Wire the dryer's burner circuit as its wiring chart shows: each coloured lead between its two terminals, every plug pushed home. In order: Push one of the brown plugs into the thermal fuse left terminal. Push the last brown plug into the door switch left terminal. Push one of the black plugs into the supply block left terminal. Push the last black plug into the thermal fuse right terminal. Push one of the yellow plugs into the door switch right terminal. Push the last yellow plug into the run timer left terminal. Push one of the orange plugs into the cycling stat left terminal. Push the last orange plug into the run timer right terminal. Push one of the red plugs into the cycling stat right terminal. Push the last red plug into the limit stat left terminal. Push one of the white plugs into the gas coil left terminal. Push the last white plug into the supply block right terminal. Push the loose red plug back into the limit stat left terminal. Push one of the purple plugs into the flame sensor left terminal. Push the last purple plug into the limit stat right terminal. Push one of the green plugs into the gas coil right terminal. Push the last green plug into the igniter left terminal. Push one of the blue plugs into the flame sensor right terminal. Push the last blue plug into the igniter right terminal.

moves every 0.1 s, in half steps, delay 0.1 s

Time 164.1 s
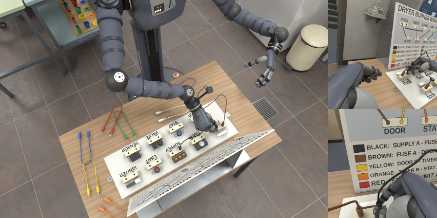C563 R547772362562578497504494400000t517538624i516559626m507545563r490543556l478542551e443704385 L593749420424559473473509596096t515512623i521394624m504394625r487393622l472396602e582744520

hold
hold
R500508500
R500506500
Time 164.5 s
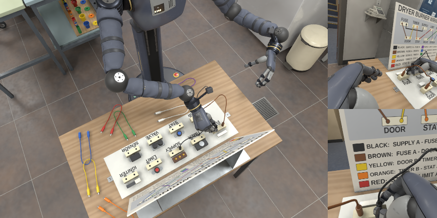C563 R547772362562578497504494400000t516538624i516559626m507545563r490543556l478542551e444704385 L593749420424559473473509596096t515512623i521394624m504394625r487393622l472396602e582744520

R500502500
R498500501
R498498501
R498496501
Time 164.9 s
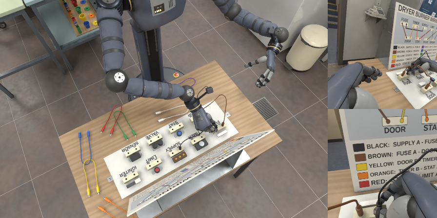C563 R547772362562579498504494400000t516538624i516559627m507545563r490543556l478542551e443704385 L594749420424559473473509596096t515512623i521394624m504394625r487393622l472396602e582744520

Rt500515495i503481493
Rt499510497i502486496
Rt500512496i503485495
R498498501t500509497i502489496
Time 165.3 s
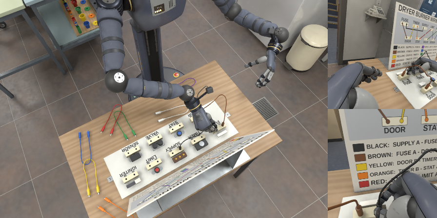C563 R547772362561579498504494400000t515537624i516559627m507545563r490543556l478542551e443703385 L594749419424559473473509596096t515512623i521394624m504394625r487393622l472396602e582744520

hold
Rt501510497i502488496
Rt500505498i501494498
Rt500501500i500500501
Rt500499500i500501500
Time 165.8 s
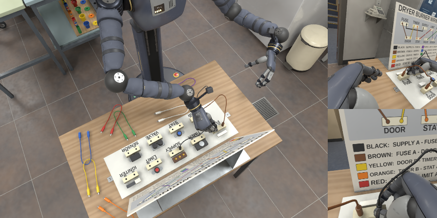C563 R547772362561579498504494400001t515536624i516559626m507545563r490543556l478542551e443703385 L594749419424559473473509596096t515512623i521394624m504394625r487393622l472396602e582744520

Rt500497500i500502500
Rt500496500i500503499
Rt500493500i499508499m500500502r500499502l500499501
Rt500495500i499505499m500498506r500498506l500499504
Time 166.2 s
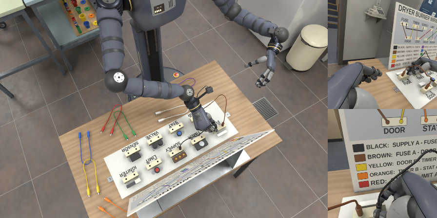C563 R547772362562579498504494400007t515532625i516563626m507545563r490543556l478541551e443703384 L593749419424559473473509596096t515512623i521394624m504394625r487393622l472396602e582744519

Rm500499504r500499504l500499503
Ri500499500m499499507r500497504l501499505
Rr500498504l500500503
Rm500500505r500499505l500500503
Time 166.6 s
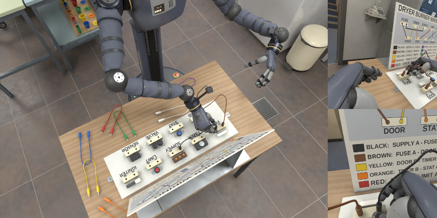C563 R547772362562579498504494400011t515529624i515566626m506544571r490540562l479540557e443703384 L593749420424559473473509596096t515512623i521394624m504394625r487393622l472396602e582744520

Rm500500502l500500502
Rm500500502l501499502
hold
hold
R485492501i499499500
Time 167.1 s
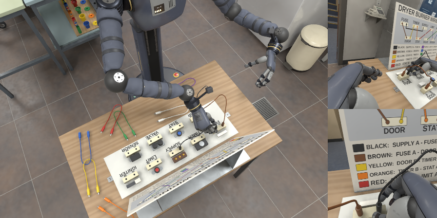C563 R547772362562579498504494400011t515529624i516565626m506544574r490540566l479539559e443703384 L593749420424559473473509596096t515512623i521394624m504394625r487393622l472396602e582744520

R467484500
R447476496i500499499e448476489
R432474493
R425472492
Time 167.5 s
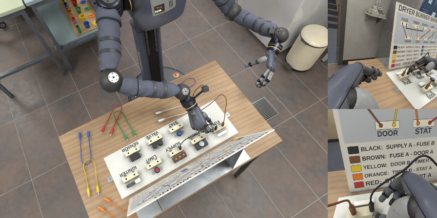C563 R539768362561579498504494400010t515529624i515564625m506544574r490540566l479539559e433700383 L593749420424559473473509596096t515512623i521394624m504394625r487393622l472396602e582744519

R423470492e423472501
R424472494498498501500
R429474494497496504500
R436480491491490509500e437470508
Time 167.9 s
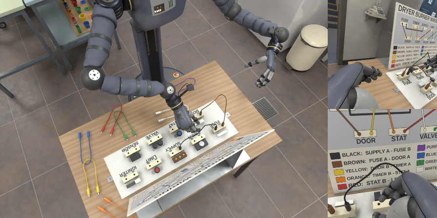C563 R520761360561579497505493400010t515529624i516564625m506544574r490540566l479539559e416694384 L593749420424559473473509596096t515512623i521394624m504394625r487393622l472396602e582743519

R441484484484482512500
R444490480480480514500
R444492480479480517500
R442492481481480516500e456474514
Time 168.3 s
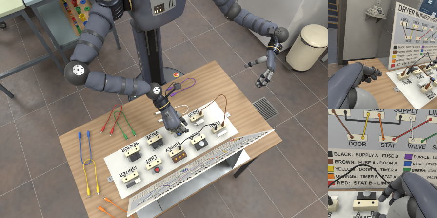C563 R509759357554584495517482403010t515529624i516564625m506544574r490540566l479539559e405689386 L594749419424559473473509596096t515512623i521394624m504394625r487393622l472396602e582744519

R441492484481480516500
R440492482481482516500
R440492480481482516500
R442492481480480514500
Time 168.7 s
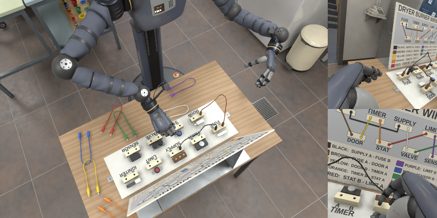C563 R496758353545589489533472410010t515529624i516564625m506544574r490540566l479539559e395684391 L593749420424559473473509596096t515512623i521394624m504394625r487393622l472396602e582744519

R443492483478480515500
R440492482481480516500e457482527
R439490483481482516500
R437490484481482516500
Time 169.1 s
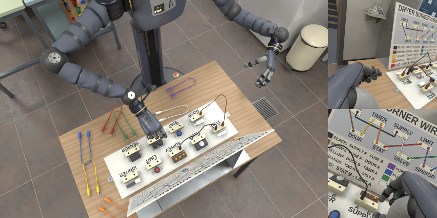C563 R482755348536591480552463423010t515529624i516564625m506544574r490540566l479539559e385681397 L594749419424559473473509596096t515512623i521394624m504394625r487393622l472396602e582743519

R438492485481480516500
R439490485481480516500
R441492484480482514500
R448492485482484513500
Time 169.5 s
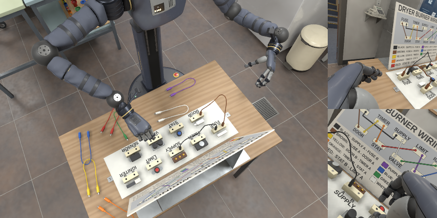C563 R468754344528592471566460437010t515529624i516564625m506544574r490540566l479539559e376680404 L593749420424559473473509596096t515512623i521394624m504394625r487393622l472396602e582743520

R456494488485486511500
R468496489489488510500
R478498491492492506500
R489498496
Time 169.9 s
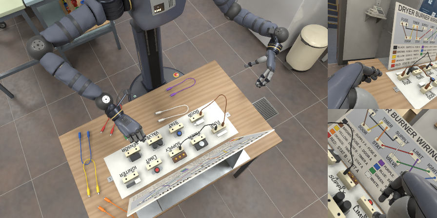C563 R461753342525591466574460446010t515529624i516564625m506544574r490540566l479539559e373679408 L593749420424559473473509596096t515512623i521394624m504394625r487393622l472396602e582743520

R496500500
hold
hold
Re500502500 Le504506498
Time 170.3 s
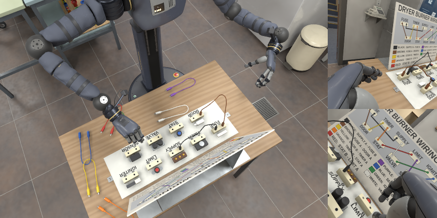C563 R460753342525590465574459447010t515529624i516564625m506544574r490540566l479539559e372680409 L593749420424559473473509596096t515512623i521394624m504394625r487393622l472396602e582743520

hold
R500498500
Re499504503 Le504504498
Re497508504 Le504510498
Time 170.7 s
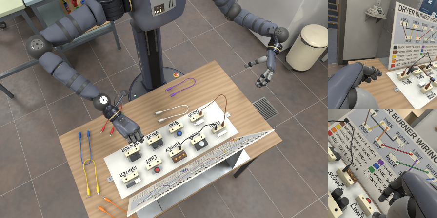C563 R460753342525591465574459447010t515529624i516564625m506544574r490540566l479539559e372680409 L593749420424559473473509596096t515512623i521394624m504394625r487393622l472396602e582744519

Re497510504 Le505512497
Re497508504 L500498500e505512497
Re497510504 L500498500e507514497
Re497512504 Le508514498
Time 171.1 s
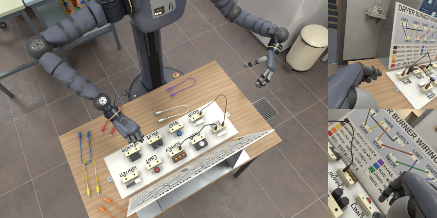C563 R460752342525590465574459447010t515529624i516564625m506544574r490540566l479539559e371682410 L593749419424559473473509596096t515512623i521394624m504394625r487393622l472396602e583747519

Re495512504 Le508516498
Re496514506 Le507518497
Re495520507 Le509520496
Re493526508 Le509520496
